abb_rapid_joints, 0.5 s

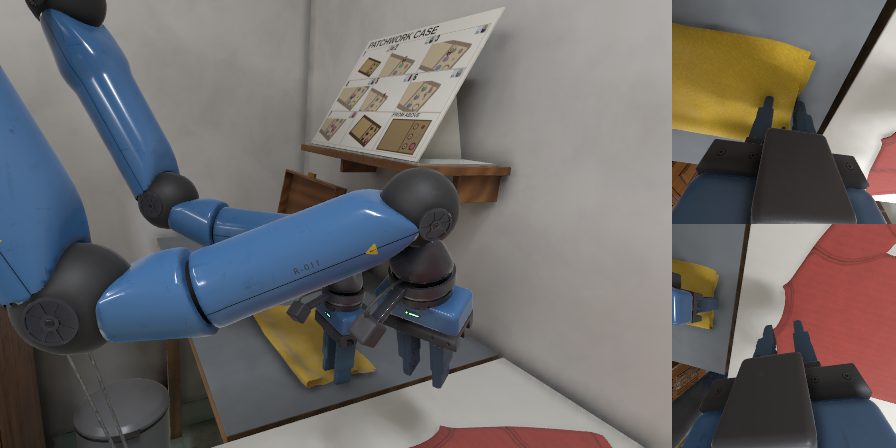R joints 3 18 95 14 -99 -41, 590 -188 137, 25 23 -94, 67 -74 -1, 28. L joints -26 24 66 -1 -91 43, 525 3 13, -1 3 -100, 30 -95 -3, 30. Torso joints 705. Base. Camera 377 -598 420, 21 95 -24, 98 -20 6
T_ROB_R: MoveAbsJ [2.9,18.2,95.0,14.4,-98.8,-41.1], vmax, fine, tool0;
T_ROB_R: g_MoveTo 27.7;
T_ROB_L: MoveAbsJ [-26.0,23.7,66.5,-1.3,-91.4,43.4], vmax, fine, tool0;
T_ROB_L: g_MoveTo 30.3;
Set_torso [705.0];
Set_base [0.0,0.0,0.0];

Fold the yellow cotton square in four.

T_ROB_R: MoveAbsJ [2.8,18.3,94.9,14.3,-98.8,-41.0], vmax, fine, tool0;
T_ROB_L: MoveAbsJ [-24.9,22.3,67.9,-0.9,-91.5,42.2], vmax, fine, tool0;
T_ROB_L: g_MoveTo 0.0;
Set_base [-0.1,0.2,0.0];
